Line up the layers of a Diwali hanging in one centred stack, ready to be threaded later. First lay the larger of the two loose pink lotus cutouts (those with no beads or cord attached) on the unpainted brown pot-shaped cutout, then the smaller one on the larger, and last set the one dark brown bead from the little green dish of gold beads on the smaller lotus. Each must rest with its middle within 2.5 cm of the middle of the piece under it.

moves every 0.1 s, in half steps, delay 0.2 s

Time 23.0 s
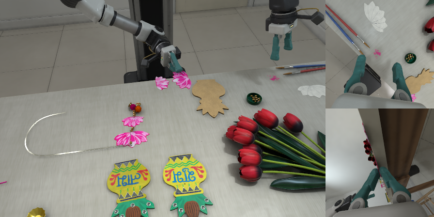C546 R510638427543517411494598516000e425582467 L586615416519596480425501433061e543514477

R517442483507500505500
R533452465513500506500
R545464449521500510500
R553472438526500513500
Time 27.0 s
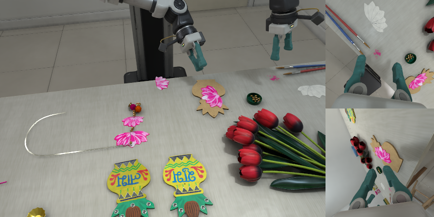C546 R525622414537554424478584549016e434564458 L586615416519596480425501433061e543514477

R408522551473514489500
R407528545471514489500e445540533
R408536539471514489500
R410550527471514489500
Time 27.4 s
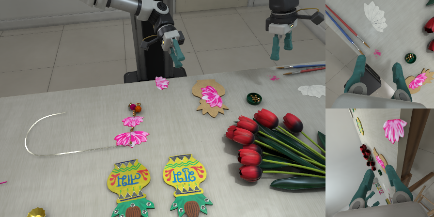C546 R508625424533539414487592537026e422568462 L586615416519596480425501433061e543514477

R418558514471514491500
R450542507481508495500
R481516505
R496502501498502500500
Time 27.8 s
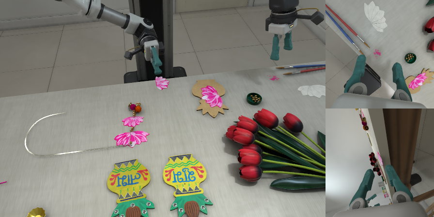C546 R491635428527520406496598519026e415576468 L586615416519596480425501433061e543514477

hold
hold
R504500487
R509502469
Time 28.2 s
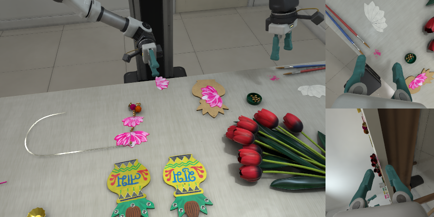C546 R490636428527518405496598518026e415578469 L586615416519596480425501433061e543514477

R511504461
R510504465
R506500479
hold
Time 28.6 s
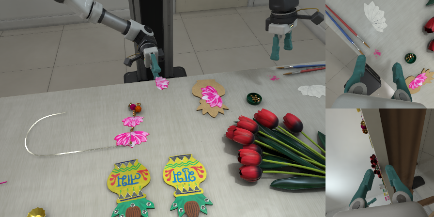C546 R492637422527518405497598517026e417578469 L586615416519596480425501433061e543514477

hold
R500498502500500500474
hold
hold
hold
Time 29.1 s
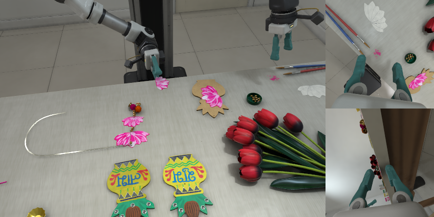C546 R492637420527518405496598518026e418578468 L586615416519596480425501433061e543514477

hold
hold
hold
hold
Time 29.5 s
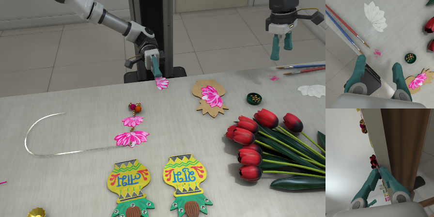C546 R492637420527518405496598517000e418578468 L586615416519596480425501433061e543514477

R500472502
R506450499502498500500
R531448483510496504500
R557462463515492507500
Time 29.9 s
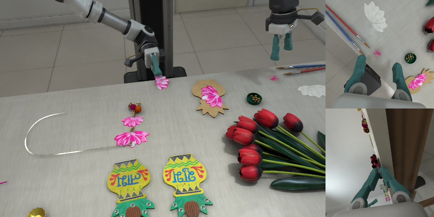C546 R492634420527518405496598518000e417577468 L586615416519596480425501433061e543514477

R576472450523490510500
R587476446527486509500
R595478446529486509500
R598482448529486511500
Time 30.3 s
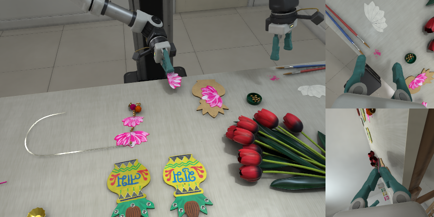C546 R504627412530531410490595529000e421571464 L586615416519596480425501433061e543514477

R600482450530486511500
R593482453527486509500e582468484
R562484472517490505500e552480493
R524490492508496501500 L498498502
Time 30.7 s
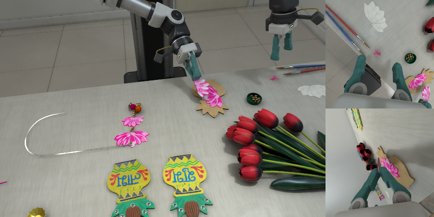C546 R524624401535550421480587546000e436563458 L586615416519596480425501433061e543514477

hold
hold
hold
R498510498
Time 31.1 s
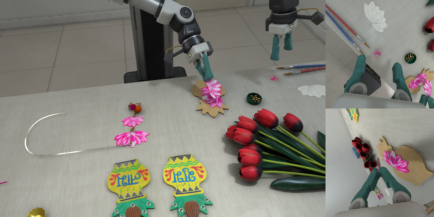C546 R530623398537555425477584550000e442561457 L586615416519596480425501433061e543514477

R498520498
R500524498
R498520500500500500514
R498512502500500500510
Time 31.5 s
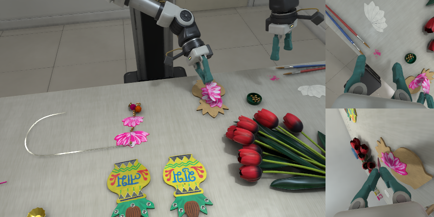C546 R530626398536555425477584550000e443562457 L586615416519596480425501433061e543514477

R498504502
hold
hold
hold
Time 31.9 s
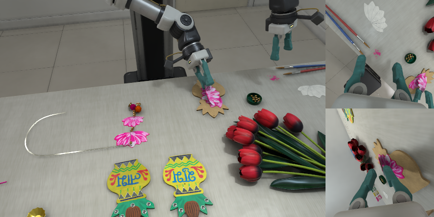C546 R530628398536555425477584550016e444564457 L586615416519596480425501433061e543514477

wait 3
R495496507
R492496513
R491496515
R491498517
R491498517
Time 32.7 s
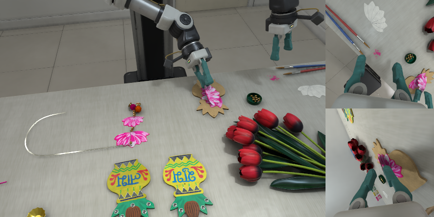C546 R529628399536555425477584550016e443564457 L586615416519596480425501433061e543514477

R488496520
R480488533
R473482550498500500540 L496498499500498500500
R472478556495498507540e469492501 L485508483498486500500
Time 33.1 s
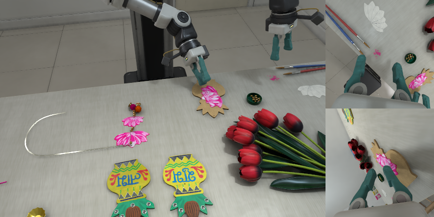C546 R528628402536555425477584550016e440563457 L586615416519596480425501433061e543514477

R470478554489498516540 L470518464496472499500
R467480551484496524540 L460526452496464499500
R463482548479494529532 L456528452496464499500
R463480548478494531500 L455528456494464501500
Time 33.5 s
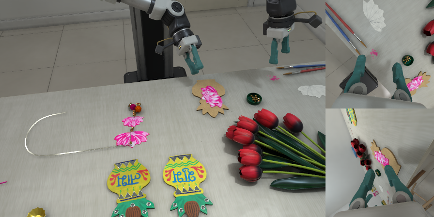C546 R522624413535554423472584547032e434561457 L584617413520596481432500427061e540517475

R465480551476494532500 L455526456494464501500
R471484550476494532500 L457524454494464499500
R478490547476494532500 L458526450494464499500
R485496538478496531500 L458526450494464499500
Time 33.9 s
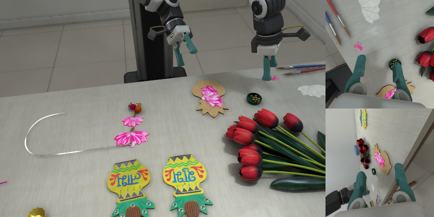C546 R515620422528548417454582532064e433555457 L575623403524596485453498412061e532529469

R493500529478496531500 L459526454494466501500
R497500516486498520500 L472516473494478501500
L489506492
R499498504498500502500
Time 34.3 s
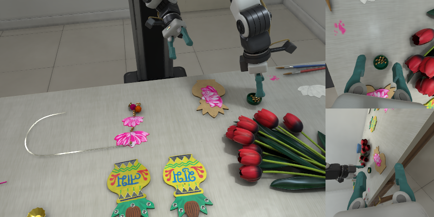C546 R511619430522540411435574518064e439553456 L566629393528595488477495403061e529545467

hold
R500500502500500500500 L500496502500500500500
L500498502
hold
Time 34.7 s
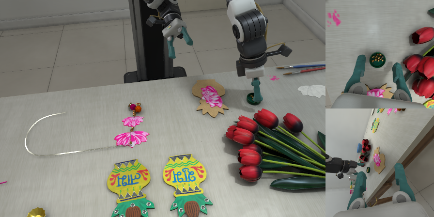C546 R511619431521539410432572515064e440553456 L564630391528595488481493402061e529548467

hold
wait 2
L501496504
hold
hold
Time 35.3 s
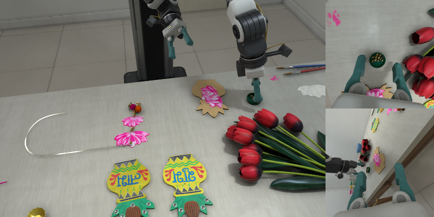C546 R511619431521539410433572515064e440553456 L565630391528595488481493402061e530548467

hold
L497512504500500500495
L495526505
L497534504
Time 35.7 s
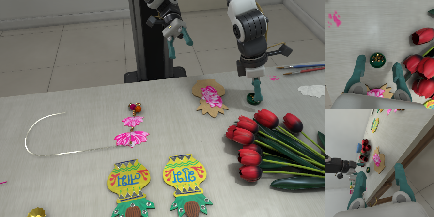C546 R511619431521539410433572515064e440553456 L565630391528595488481493402061e530548467

L497530504500500500505
L499518504
hold
hold
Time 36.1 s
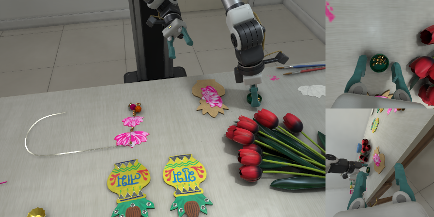C546 R511619431521539410433572516064e440553456 L564636392528595489481494402056e531553467

L498498502498500500486
hold
hold
hold
